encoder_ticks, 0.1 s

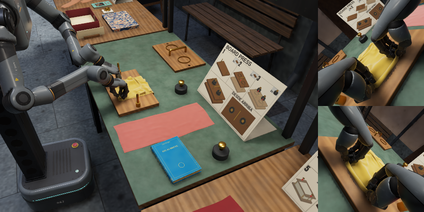R joints -1 42 -35 112 22 -49 17, 482 -179 40, 1 0 -100, 89 46 1, 0, tips 17 42 120, 24 56 123, 6 56 123, -13 55 121. L joints 35 24 -79 96 1 -68 79, 471 -64 40, 0 0 -100, -98 21 0, 0, tips 17 -45 119, 24 -57 123, 6 -57 122, -13 -56 121. Torso joints 782. Base. Camera 377 -1291 899, 21 73 -65, 96 -29 -1
2033,2521,1649,3323,2294,1495,2245,0,17,42,120,24,56,123,6,56,123,-13,55,121,2441,2320,1152,3146,2064,1269,2944,0,17,-45,119,24,-57,123,6,-57,122,-13,-56,121,782,0,0,2048

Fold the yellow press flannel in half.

2036,2519,1648,3320,2294,1496,2244,0,21,66,108,24,41,117,6,50,120,-13,54,121,2442,2317,1153,3140,2065,1272,2943,0,21,-66,108,23,-40,116,6,-51,120,-13,-54,121,782,0,0,2048
